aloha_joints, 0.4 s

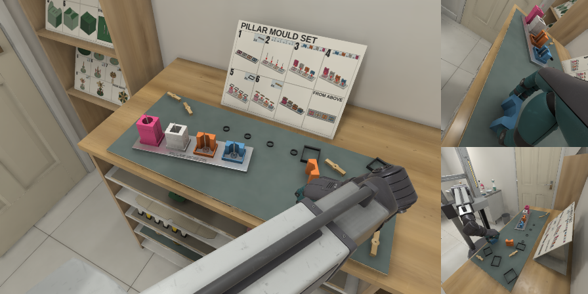R joints 11 79 88 36 -90 -108, 573 3 47, -1 0 -100, -5 100 0, 51, tips 15 13 122, 23 79 123, 6 78 123, -8 29 71, -16 30 62. Torso joints 708. Base. Camera 158 -107 710, 46 49 -74, 70 -71 -3
[0.195, 1.374, 0.088, 0.622, -1.567, -1.883, 0.55, 0.015, 0.013, 0.122, 0.023, 0.079, 0.123, 0.006, 0.078, 0.123, -0.008, 0.029, 0.071, -0.016, 0.030, 0.062, 0.708, 0.000, 0.000, 0.000]

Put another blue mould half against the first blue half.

[0.196, 1.416, 0.083, 0.623, -1.602, -1.858, 0.39, 0.016, 0.030, 0.119, 0.023, 0.069, 0.122, 0.006, 0.066, 0.121, -0.008, 0.028, 0.067, -0.016, 0.031, 0.058, 0.708, 0.000, 0.000, 0.000]
